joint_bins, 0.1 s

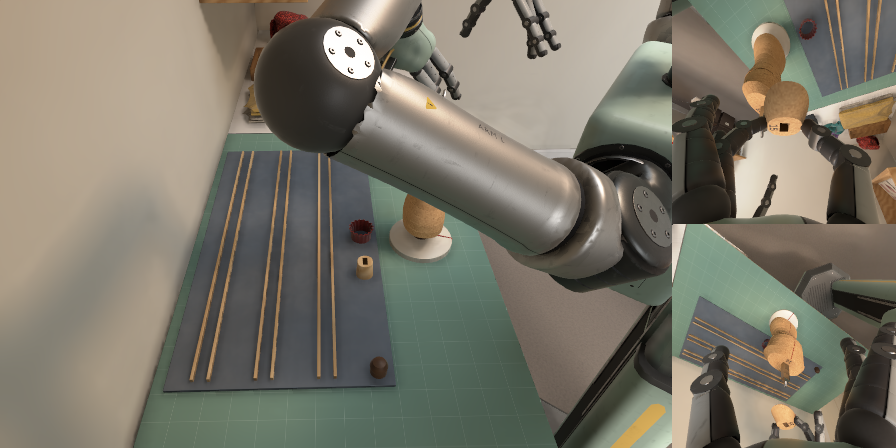R joints 168 34 -125 119 -79 61 -8, 368 -198 1255, -2 0 -100, -98 22 2, 126, tips 0 -76 145, 23 102 130, 0 74 147, -23 102 129. L joints 129 40 -88 118 -67 35 11, 430 31 1222, 9 -45 -89, 99 10 5, 37, tips 0 29 145, 23 -78 145, 0 -26 146, -23 -78 145. Torso joints 722. Base. Camera 85 694 1575, 45 -59 -67, -80 -60 0

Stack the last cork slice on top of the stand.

128 128 128 128 128 128 128 255 128 128 128 128 128 128 128 128 128 128 128 128 129 122 132 131 127 122 151 45 128 128 128 128 128 128 128 128 128 128 128 128 128 128 128 128
